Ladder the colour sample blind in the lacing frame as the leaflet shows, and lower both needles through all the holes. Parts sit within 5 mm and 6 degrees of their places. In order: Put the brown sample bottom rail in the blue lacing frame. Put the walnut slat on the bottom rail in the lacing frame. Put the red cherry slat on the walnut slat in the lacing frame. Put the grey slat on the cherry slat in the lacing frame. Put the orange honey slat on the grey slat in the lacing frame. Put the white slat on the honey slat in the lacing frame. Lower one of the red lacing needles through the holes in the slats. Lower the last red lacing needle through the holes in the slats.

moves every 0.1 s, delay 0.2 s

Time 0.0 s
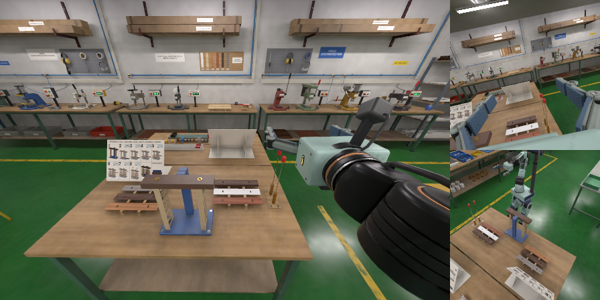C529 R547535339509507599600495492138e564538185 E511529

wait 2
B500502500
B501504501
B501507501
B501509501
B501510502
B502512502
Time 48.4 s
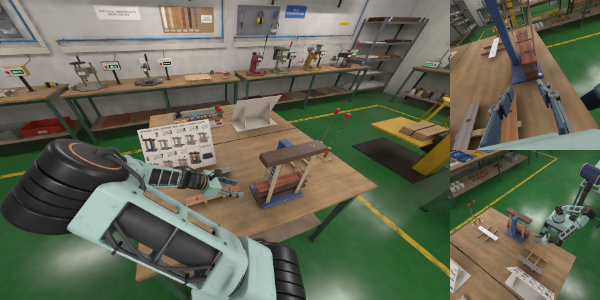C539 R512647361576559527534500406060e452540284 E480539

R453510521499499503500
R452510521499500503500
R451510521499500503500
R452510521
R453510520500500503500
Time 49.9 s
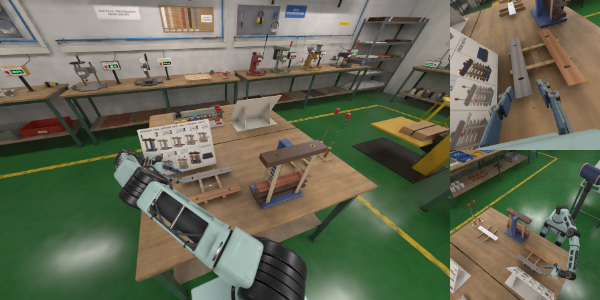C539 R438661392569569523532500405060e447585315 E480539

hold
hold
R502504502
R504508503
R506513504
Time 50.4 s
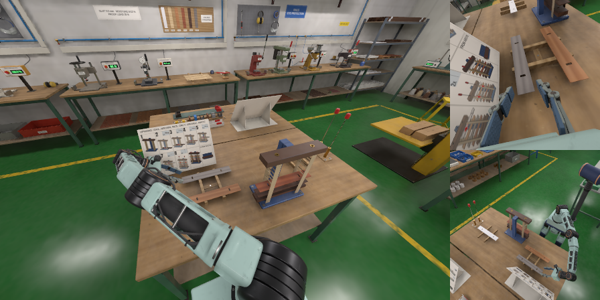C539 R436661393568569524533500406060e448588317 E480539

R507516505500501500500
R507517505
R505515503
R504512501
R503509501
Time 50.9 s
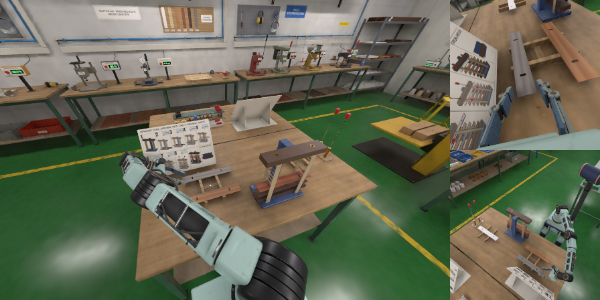C539 R439668395568569523532500405060e449592319 E480539

R502505501
hold
hold
R499500500500500500481
hold
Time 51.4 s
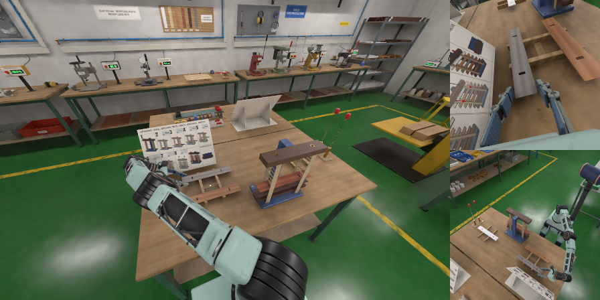C539 R441672396568569523532500405060e449594319 E480539

hold
hold
hold
hold
R500499500
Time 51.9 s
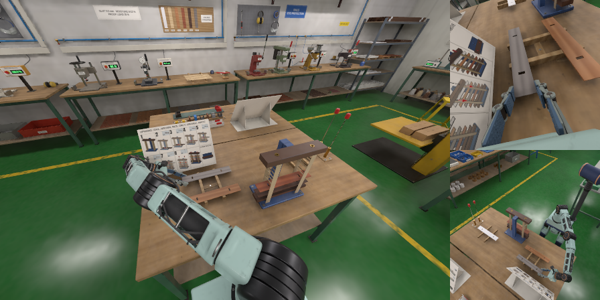C539 R441673396568569523532500405049e449595320 E480539

R500496500
R499492500
R498485499
R498481499
R499483499
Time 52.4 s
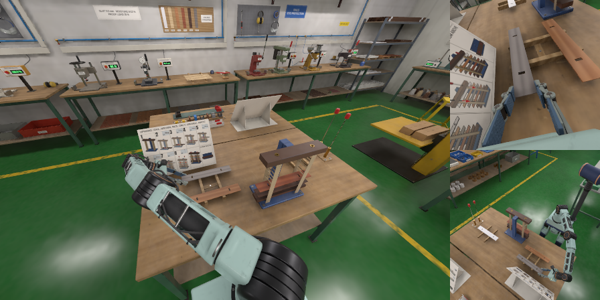C539 R440670396568569523532500405049e449593319 E480539

R499490499
R499495500500500500490
hold
hold
hold
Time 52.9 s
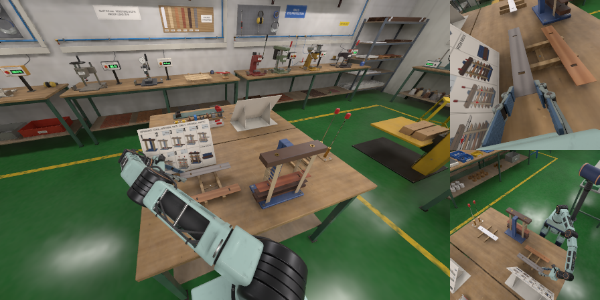C539 R440664396568570523532500405049e449588318 E480539

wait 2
R502498496
R504495492e493485487
R507489485
R511485478
R515480470
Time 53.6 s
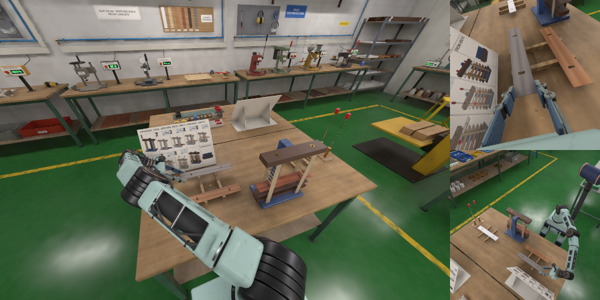C539 R441662393568569523532500405049e447584316 E480539

R518477464
R519475462
R520475461
R520474461
R520474461e511464467
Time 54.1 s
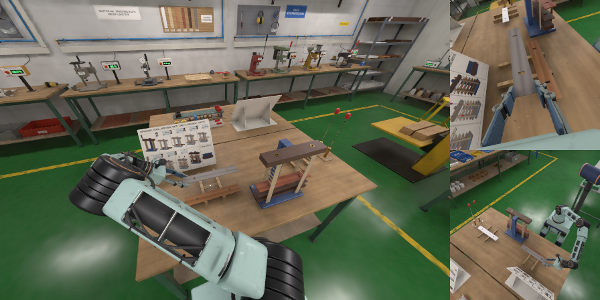C539 R450651375567570524533501405049e446560298 E480539

R520474461
R520475461500500498500
R520476461
R519479463
R517487467
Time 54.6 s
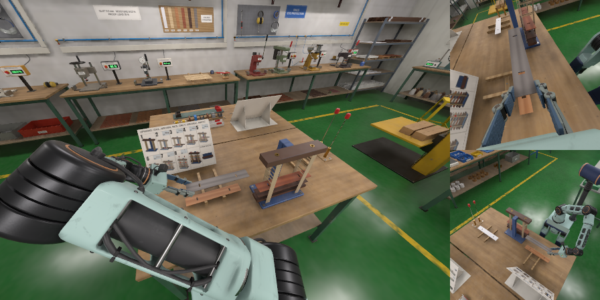C539 R461637353567570524533501406049e453538280 E480539

R514494472e512486483
R509498480e506493488
R504499488e504496494
R502500495e501499498
Re500500499
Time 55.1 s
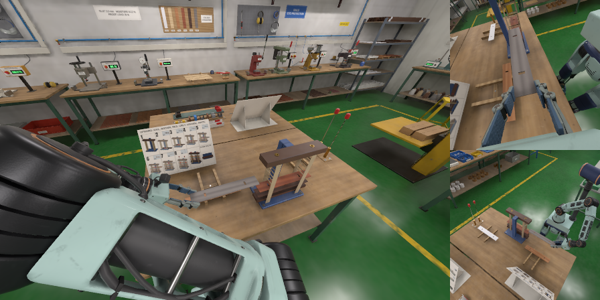C539 R469633338568569524533500406049e462527269 E480539

hold
hold
R505501502
R511501503500500501500
R520501506
R528501509
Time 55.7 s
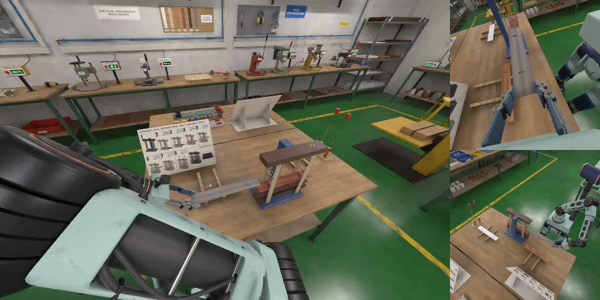C539 R470633338568569524533500405049e463527269 E480539

R535501512
R538500514e510492506
R540500515e509493506
R540500514e510493507
R541500514e509494508
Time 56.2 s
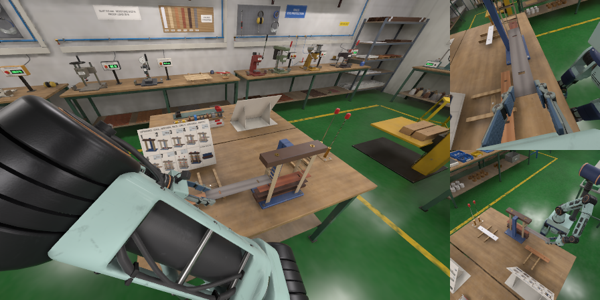C539 R486634343567570523533500405049e468522272 E480539

R540500514e508495509
R539500514e507496510
R540500515e506497511
R540500514e506497512
R539500514e505498512
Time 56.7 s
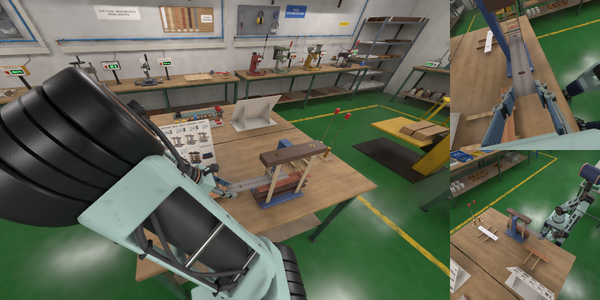C539 R508634351567570523532500405049e473519277 E480539

R537500513e503500512
R534500512e502501512
R528501510e500502512
R523502508e499503511
R520503507e498504510
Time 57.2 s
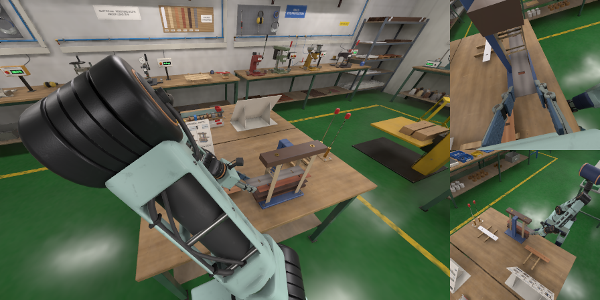C539 R530634358567570523532500405049e476519285 E480539

R518504507e498505510
R514503505e498504509
R509502503e498502506
R505501502e499502503
R502501501500500500514e499501501
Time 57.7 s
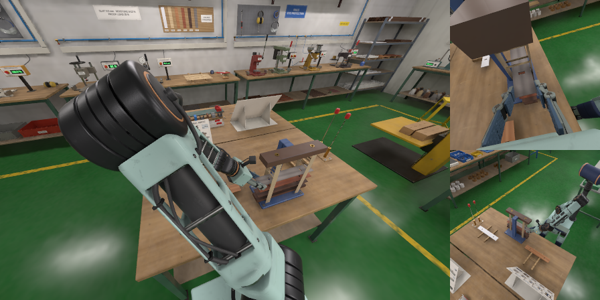C539 R541636362567570523533500405049e475520291 E480539

R500500500500500500511
hold
hold
hold
hold
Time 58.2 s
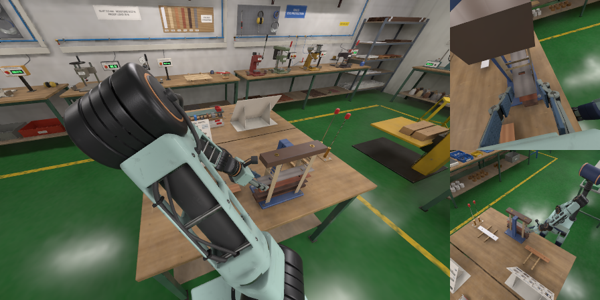C539 R542636362567570523533500405060e475521292 E480539

R495499498
R490498496
R481497493
R472496491
R461497489
R454500489
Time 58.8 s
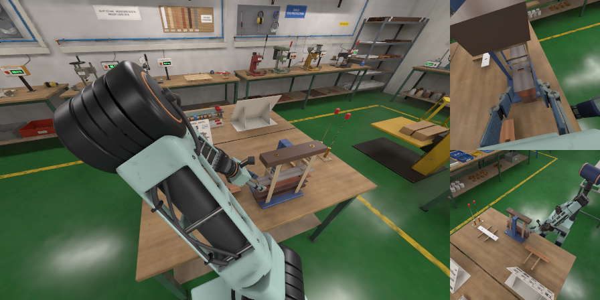C539 R537635360567570523533500405060e475520289 E480539

R451507493500500498500
R450514497500500497500e470521495
R451518500501500497500
R451519501501500498500
R453519501500500498500
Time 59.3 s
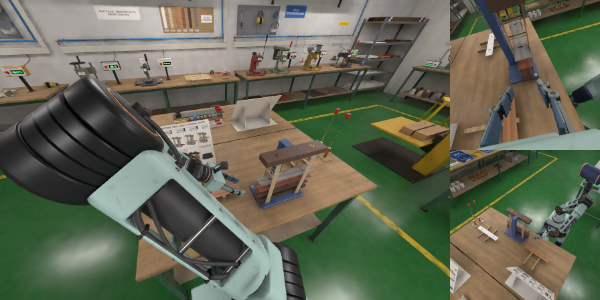C539 R513637356569568524533500406060e468524282 E480539

R452519501500500498500
R451519501501500498500
R451519501501500498500e476532500
R452519501501500497500
R451519501501500497500
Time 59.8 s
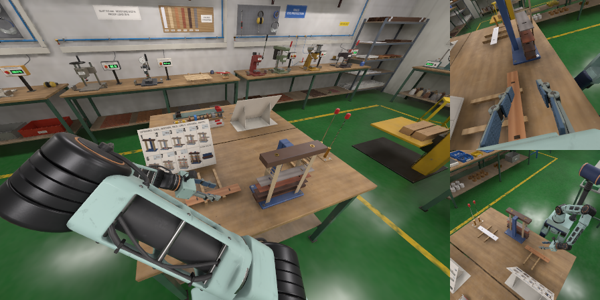C539 R486648357573564525533500406060e453539283 E480539

R452519501501500498500
R455518501501500498500
R462515501
R469512501501500499500
R479508502
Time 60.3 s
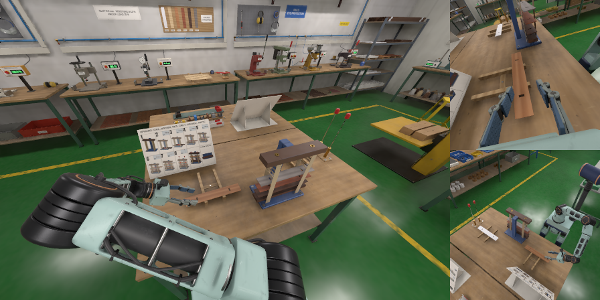C539 R459658357577559526532500405060e442558285 E480539

R488505501
R495502500500499500500
hold
R500500501500500500500
hold
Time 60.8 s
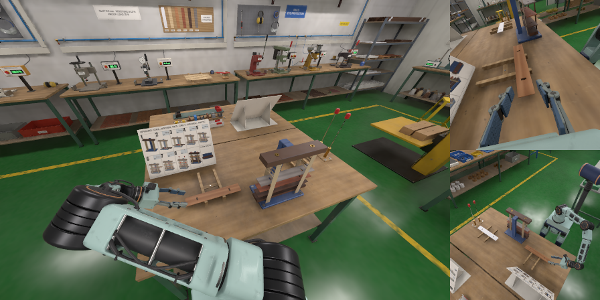C539 R448662358578557527532500405060e439567287 E480539

hold
R502503501
R503507503
R506512505
R508515505
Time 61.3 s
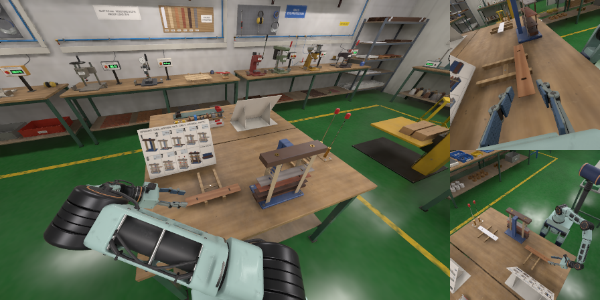C539 R449662358577557527532500405060e439568287 E480539

R508516504e497511502
R505515503
R504512501
R503509501
R502505501
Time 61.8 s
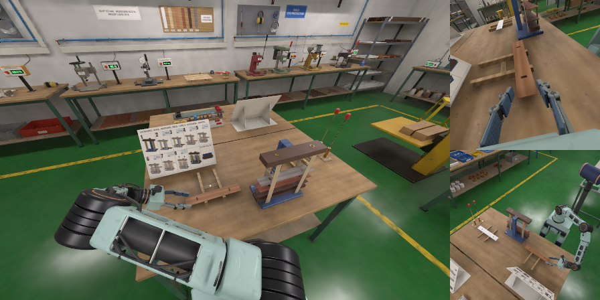C539 R452670360578557527532500405060e438573289 E480539

R500502500
hold
R500500500500501500481
hold
R500500500
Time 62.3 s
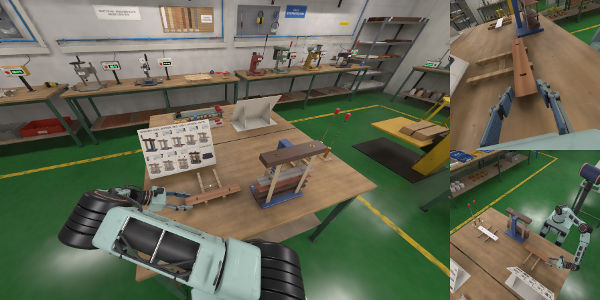C539 R453673361578557527532500405059e438574290 E480539

hold
hold
hold
R500499500
R500496500
R499492500
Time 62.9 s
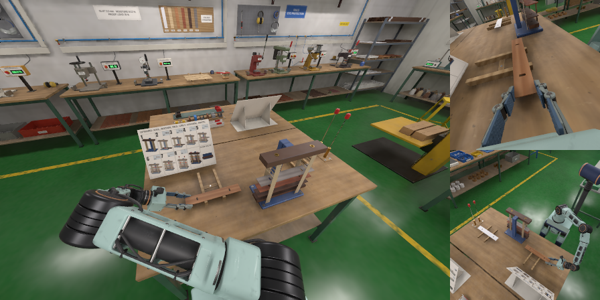C539 R453673361578557526532500405049e438574290 E480539

R498486499
R498481499
R498483499
R499489500
R500495500
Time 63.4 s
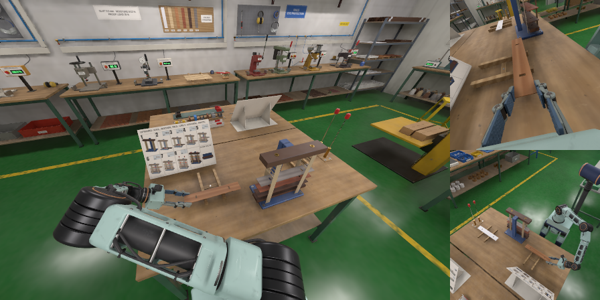C539 R452667360578557526532500405049e439570289 E480539

hold
R500500500
hold
R500499500
R501495499
R503490497
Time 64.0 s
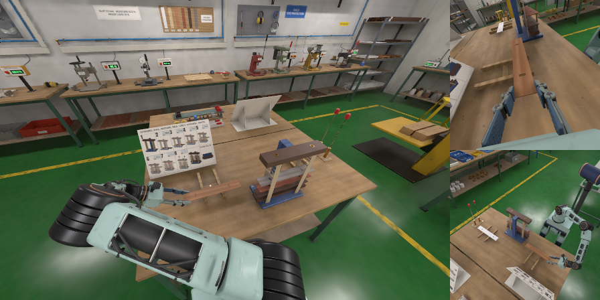C539 R452664360578557526532500405049e439568289 E480539

R506480493
R509470490
R512461488e511466482
R514455486500500499500e515462479
R515452484500500499500e519461480
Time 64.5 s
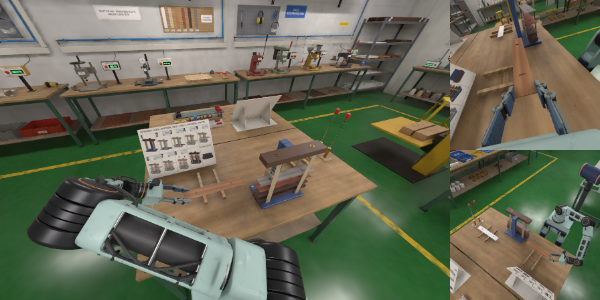C539 R455653357577558526532500405049e442559285 E480539

R515451484
R515454483
R515459482
R515473478
R513487475
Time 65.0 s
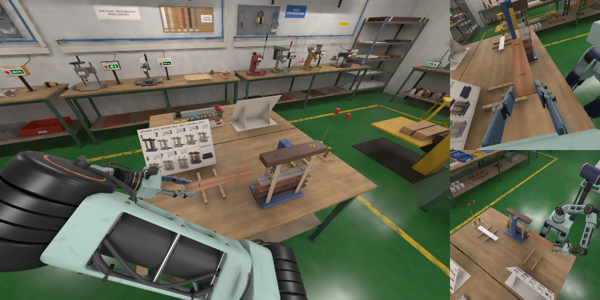C539 R463627348577558527533500405049e453537274 E480539

R509496480
R506499487500500499500e504496490
R503500494
hold
R500500500
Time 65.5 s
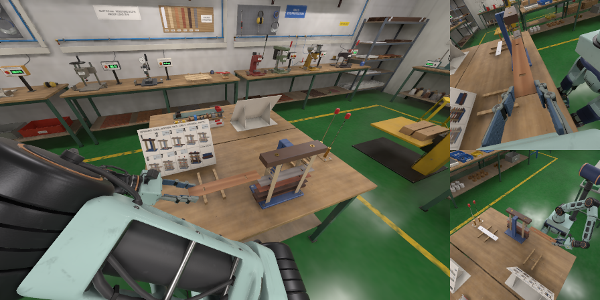C539 R469622338577557527533500406049e461528267 E480539

hold
R501500500
R505501501
R511501504
R520501507500500501500
R528501510
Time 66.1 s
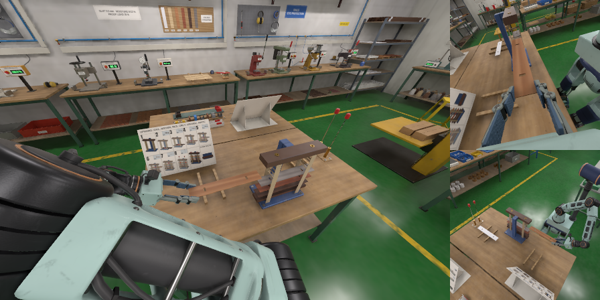C539 R470622338578557527533500405049e461528267 E480539

R535501512
R539500514
R539500514e510492506
R540500514e509493506
R539500514e510493507
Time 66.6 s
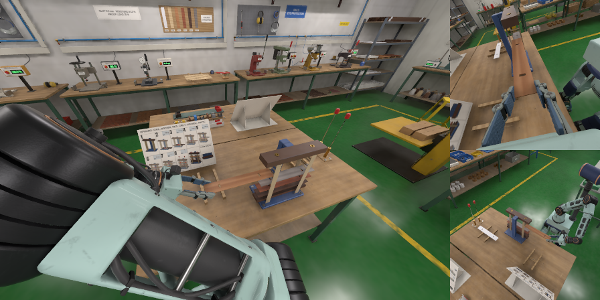C539 R486623343577558527533500405049e467523270 E480539

R540500514e509494508
R540500515e509495509
R539500514e508496510
R539500514e507497510
R539499514e506497511
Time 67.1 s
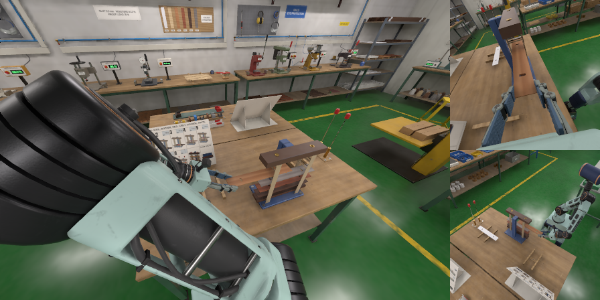C539 R509623351577558526532500405049e473519275 E480539

R538499514e505499511
R535500513
R529501510
R523502508
R520504508
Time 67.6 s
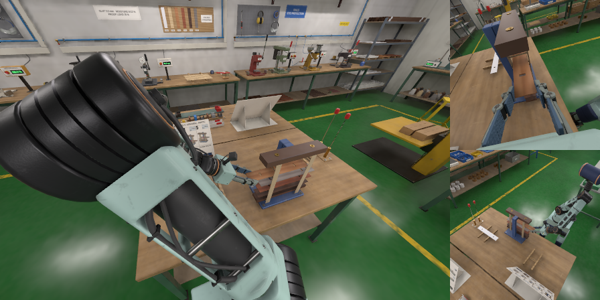C539 R530623358577558526532500405049e476518281 E480539

R518504507
R515503505
R509502503
R504501501
R501500501500500500515
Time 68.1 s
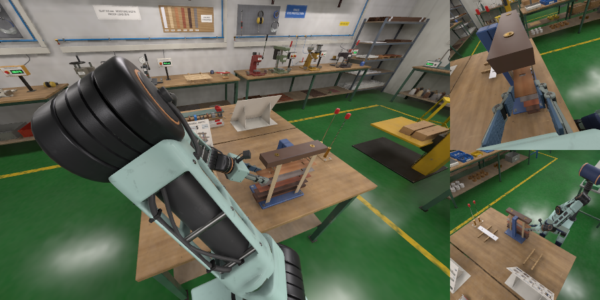C539 R541625362577558526532500405049e475519286 E480539

R500500501500500500511
hold
hold
hold
hold
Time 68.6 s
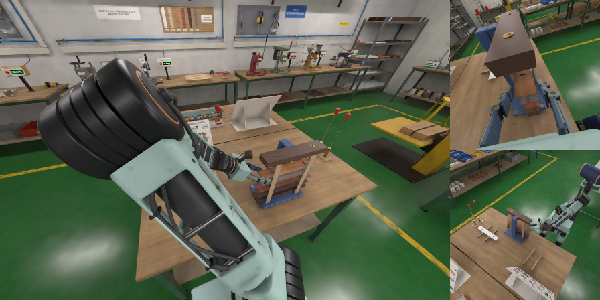C539 R542625363577558526532500405060e475519287 E480539

R495499498
R488498495
R478495493
R471495493
R469499503500500499500
R472504518500500498500e478516508
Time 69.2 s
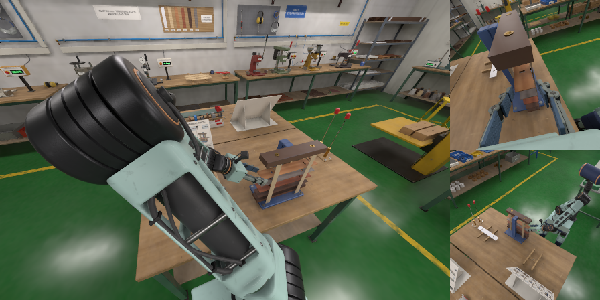C539 R537624361577558527533500405060e476518284 E480539

R479509534500501497500
R483513545501500497500
R485516550501500498500
R486516551501499498500
R487516553502499497500
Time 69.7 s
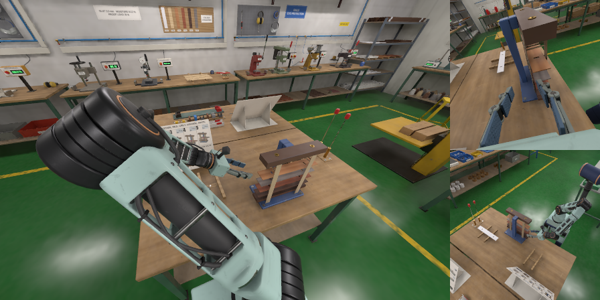C539 R522628376580554527532500405060e463532296 E480539

R490516553502499497500
R498518551502499497500e494539535
R509519550502499497500e498539535
R521520546
R533520539501498500500
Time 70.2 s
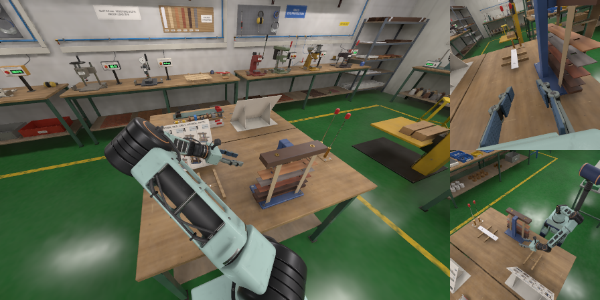C539 R518637405583548527531499405060e459554317 E480539

R543519531
R547517524
R549516520
R551516519
R551516517
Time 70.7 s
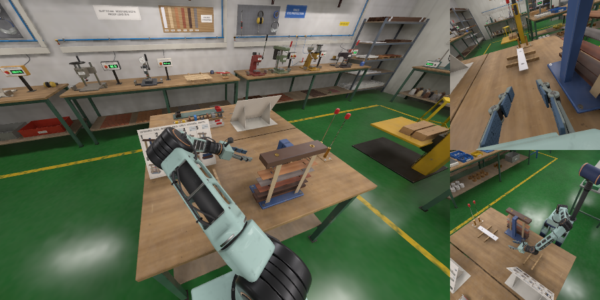C539 R536647421584547528532499405060e466563331 E480539

R551515517
R551515518
R550515518
R543513515
R535511512e520517513
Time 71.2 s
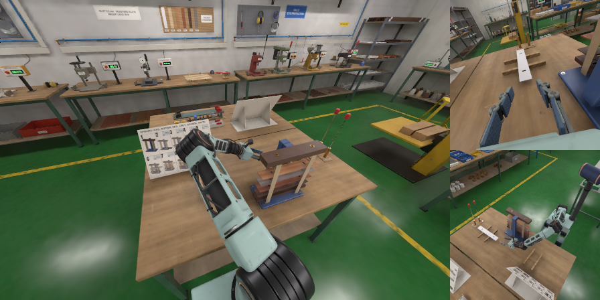C539 R566658432584547528532500405060e484575347 E480539

R525507508
R515503505
hold
R502500501
R500500500
